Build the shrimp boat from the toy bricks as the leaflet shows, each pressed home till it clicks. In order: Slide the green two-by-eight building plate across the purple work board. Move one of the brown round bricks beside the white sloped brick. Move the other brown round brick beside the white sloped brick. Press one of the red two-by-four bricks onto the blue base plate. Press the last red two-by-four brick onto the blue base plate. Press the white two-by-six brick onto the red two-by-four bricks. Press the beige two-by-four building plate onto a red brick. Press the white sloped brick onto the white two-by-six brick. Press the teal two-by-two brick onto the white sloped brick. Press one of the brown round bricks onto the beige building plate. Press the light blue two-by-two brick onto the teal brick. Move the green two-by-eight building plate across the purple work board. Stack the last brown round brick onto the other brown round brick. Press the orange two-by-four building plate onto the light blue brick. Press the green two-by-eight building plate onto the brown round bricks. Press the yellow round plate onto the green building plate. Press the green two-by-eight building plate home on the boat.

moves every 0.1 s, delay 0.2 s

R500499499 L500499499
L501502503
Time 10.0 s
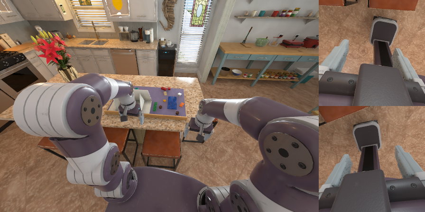C547 R548633322500600500598500479094e551535266 L463626343500600500598500479094e460534284 E512546

L503507509501500500496
L506515519503499499500
L508523530505499499493
L511528539507499499500
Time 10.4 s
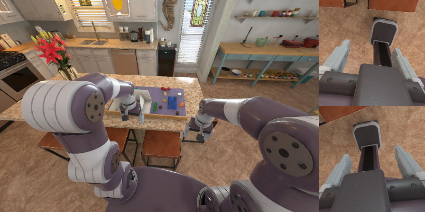C547 R548633322500600500598500479094e551535266 L464628346500600501598500479090e461534286 E512546

L514531543509498498494
L515533545510498498500
L515533545511498498493
L514532544512498498500
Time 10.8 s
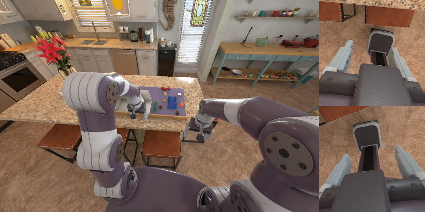C547 R548633322500600500598500479094e551535266 L469641363502599510598500482077e463539301 E512546

L513531544512498498494
L512531544512498498500
L513530545513498498494
L514530545513498498500
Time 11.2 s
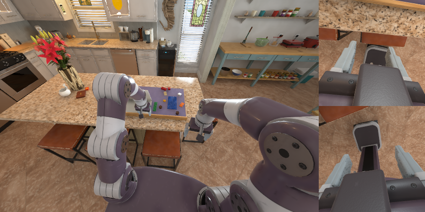C547 R548633322500600500598500479094e551535266 L475655382504597524599500485064e466548318 E512546

L515530546512498498494
L515530547511498499500
L514530546511498499500
L513528541510498499500
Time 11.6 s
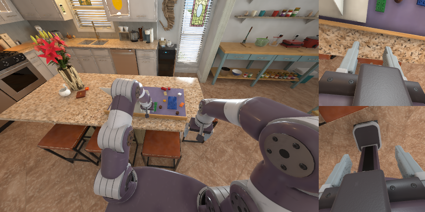C547 R548633322500600500598500479094e551535266 L481669402505592539599500488052e470562331 E512546

L511526536508499499500
L508521526506499499500
L503516515
L501511507
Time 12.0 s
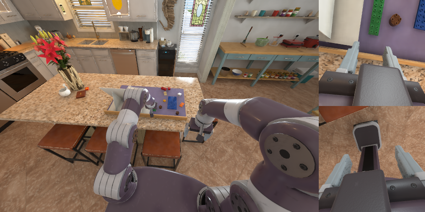C547 R548633322500600500598500479094e551535265 L486680417505587549599500490052e474579341 E512546

L500507502
L500504499
hold
hold
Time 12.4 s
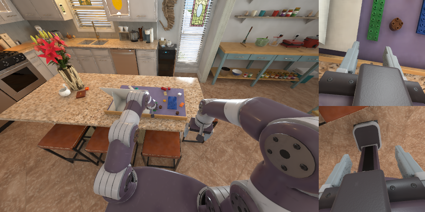C547 R548633322500600500598500479094e551535265 L487686421505586551600500491052e475586344 E512546

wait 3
L500498498
hold
L500498498
hold
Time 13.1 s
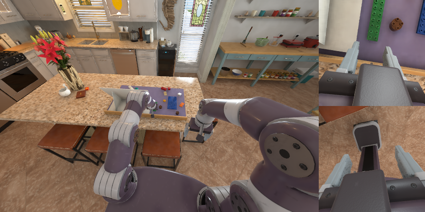C547 R548633322500600500598500479094e551535265 L487686421505586551600500490052e474586344 E512546

hold
L501502505500500500503
L502505512500501500494
L503510520
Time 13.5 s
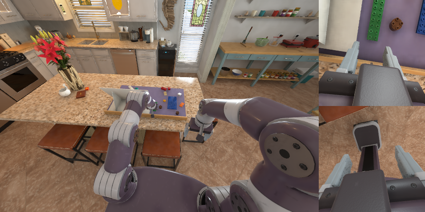C547 R548633322500600500598500479094e551535265 L487686421505586551600500490052e474586344 E512546

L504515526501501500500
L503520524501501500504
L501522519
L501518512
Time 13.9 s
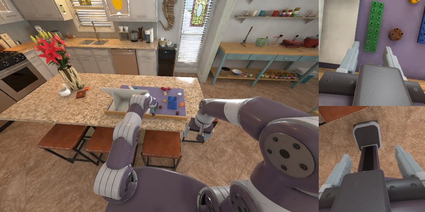C547 R548633322500600500598500479094e551535265 L489692431506586551599500489046e475595348 E512546

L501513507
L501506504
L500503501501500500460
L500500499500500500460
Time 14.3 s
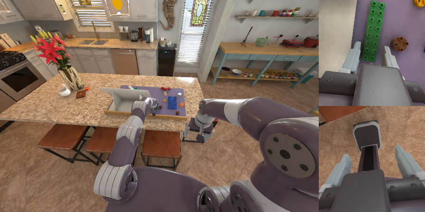C547 R548633322500600500598500479094e551535265 L489699435506586551599500489046e475609350 E512546

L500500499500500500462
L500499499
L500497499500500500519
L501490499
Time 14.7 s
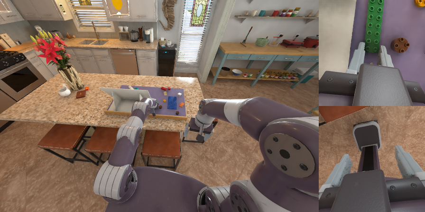C547 R548633322500600500598500479094e551535265 L489700436506586551599500489031e475610350 E512546

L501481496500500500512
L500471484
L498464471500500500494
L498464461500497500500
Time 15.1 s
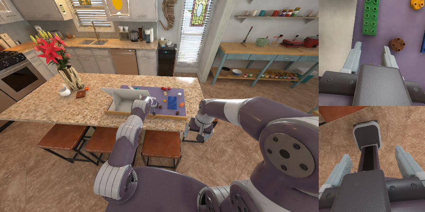C547 R548633322500600500598500479094e551535265 L489695435506586551599500489044e475606350 E512546

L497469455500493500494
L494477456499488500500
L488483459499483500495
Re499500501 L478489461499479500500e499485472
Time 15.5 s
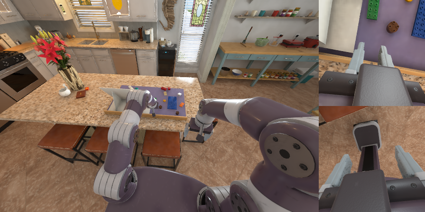C547 R548633322500600500598500479094e551535265 L488681419503585552600500495032e475584343 E512546

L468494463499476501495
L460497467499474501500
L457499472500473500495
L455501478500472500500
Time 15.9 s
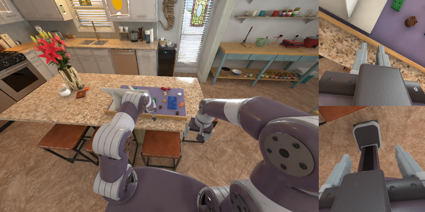C547 R548633322500600500598500479094e551535266 L477677404487586550597500526022e474576330 E512546

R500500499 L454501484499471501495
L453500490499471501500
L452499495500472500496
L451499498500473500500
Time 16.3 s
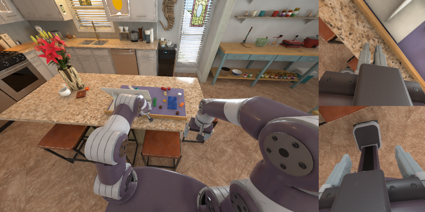C547 R548633322500600500598500479094e551535266 L458677396468586541579500562012e470576327 E512546

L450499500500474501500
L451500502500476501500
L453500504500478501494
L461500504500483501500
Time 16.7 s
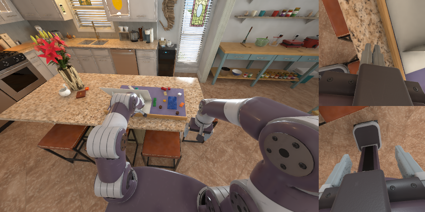C547 R548633322500600500598500479094e551535266 L441677396457586528554500584006e463578331 E512546

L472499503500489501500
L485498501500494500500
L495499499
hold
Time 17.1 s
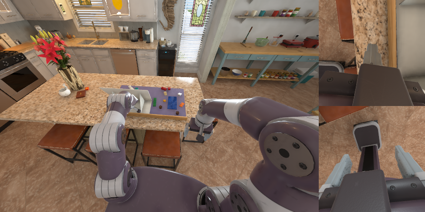C547 R548633322500600500598500479094e552535265 L424678398451586515530500595000e456583335 E512546

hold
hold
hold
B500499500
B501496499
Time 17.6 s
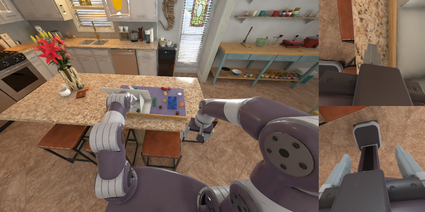C547 R548633322500600500598500479094e551535266 L423678398451586515529500596000e455584336 E512546

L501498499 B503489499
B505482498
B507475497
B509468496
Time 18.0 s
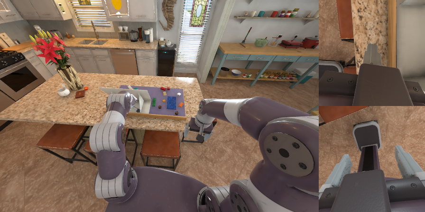C547 R549633322500600500598500479094e552535266 L424678398451586515529500596000e456584336 E512546

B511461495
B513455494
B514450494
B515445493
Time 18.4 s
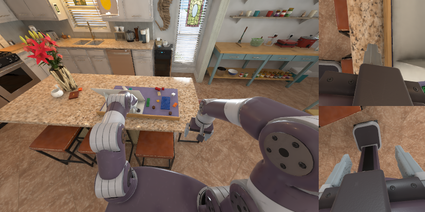C547 R549633322500600500598500479094e550535266 L424678398451586515529500596000e454584336 E512546

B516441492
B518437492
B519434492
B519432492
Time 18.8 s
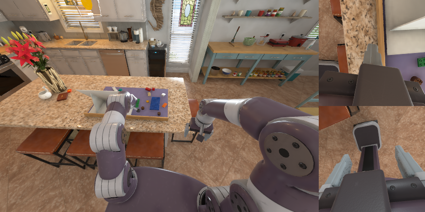C547 R549633322500600500598500479094e552535266 L424678398451586515529500596000e456584336 E512546

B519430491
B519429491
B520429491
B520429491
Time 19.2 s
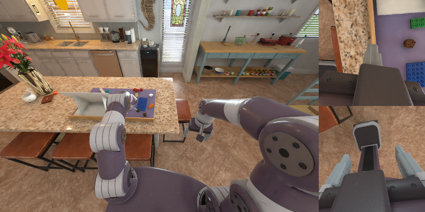C547 R548633322500600500598500479094e548535265 L423678398451586515529500596000e451584335 E512546

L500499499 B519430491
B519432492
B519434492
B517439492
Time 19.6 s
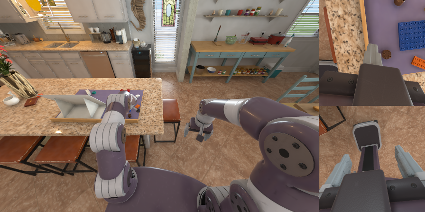C547 R548633322500600500598500479094e547535265 L423678398451586515529500596000e451584335 E512546

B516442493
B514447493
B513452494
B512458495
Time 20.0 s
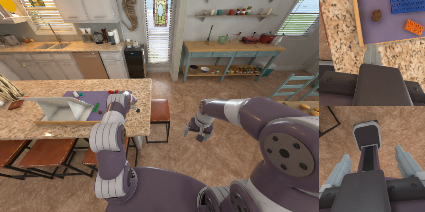C547 R548633322500600500598500479094e548535265 L423677398451586515529500596000e452584336 E512546

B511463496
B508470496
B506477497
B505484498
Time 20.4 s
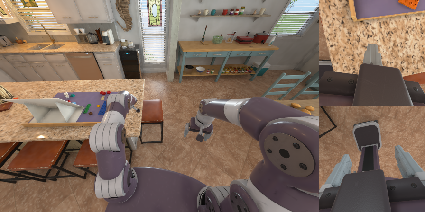C547 R548633322500600500598500479094e549535265 L423677398451586515529500596000e453584336 E512546

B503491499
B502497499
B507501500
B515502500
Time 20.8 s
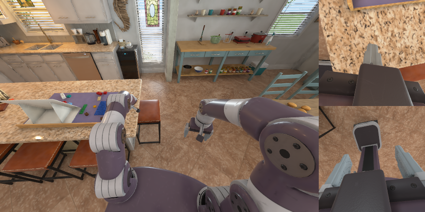C547 R548633322500600500598500479094e550535266 L422677398451586515529500596000e454584336 E512546

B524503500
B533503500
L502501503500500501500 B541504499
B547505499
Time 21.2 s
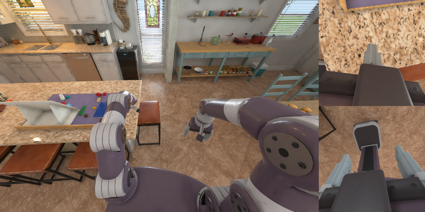C546 R549633323500600500598500479094e552535266 L423677399451586515529500596000e456584336 E512546

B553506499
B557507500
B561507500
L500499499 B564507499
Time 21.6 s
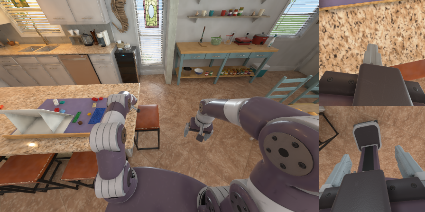C547 R548633322500600500598500479094e551535263 L423677399451586515529500596000e455584334 E512546

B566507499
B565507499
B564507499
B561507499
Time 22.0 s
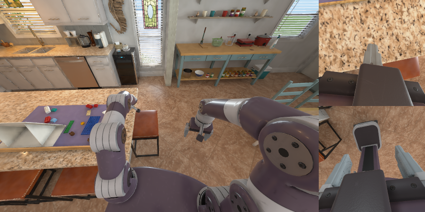C547 R548633322500600500598500479094e551535262 L423678398451586515529500596000e455584332 E512546

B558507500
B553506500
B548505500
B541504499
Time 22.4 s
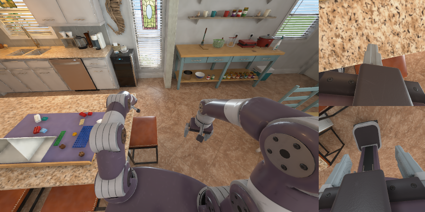C547 R548633322500600500598500479094e551535262 L423678398451586515529500596000e455584332 E512546

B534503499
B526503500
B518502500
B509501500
